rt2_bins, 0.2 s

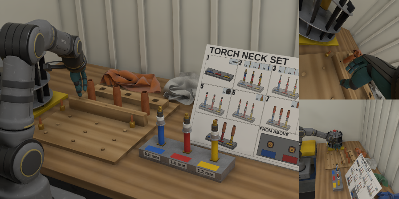R 505 161 116, 1 -4 -100, 89 45 -1, 28, tips 12 19 105, 18 60 105, 4 60 106. Base. Camera -610 -789 792, 76 47 -45, 51 -86 -5

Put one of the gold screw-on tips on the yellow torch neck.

0 133 161 118 130 129 159 165 128 128 128 128 128 128 128 128 128 128 128 128
